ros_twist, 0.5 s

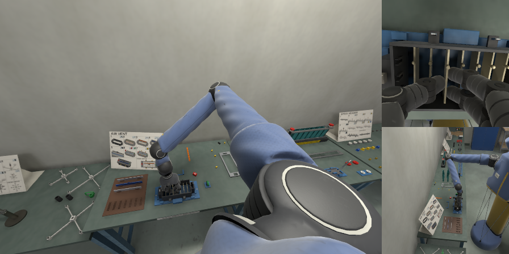R 516 -246 56, -4 -6 -100, -51 -86 8, 0, tips 0 -11 176, 15 12 178, -15 11 178. Base. Camera 123 -64 876, 61 -52 -60, -65 -76 0

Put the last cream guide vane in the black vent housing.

twist: {linear: {x: 0.000, y: -0.001, z: 0.001}, angular: {x: 0.00, y: 0.00, z: 0.00}}
gripper: {position: 0.008}
thumb: {thumb_x: 0.000, thumb_y: -0.010, thumb_z: 0.002}
index: {index_x: 0.000, index_y: 0.008, index_z: 0.001}
middle: {middle_x: 0.000, middle_y: 0.008, middle_z: 0.001}
cmd_vel: {linear: {x: 0.000, y: 0.000}, angular: {z: 0.000}}
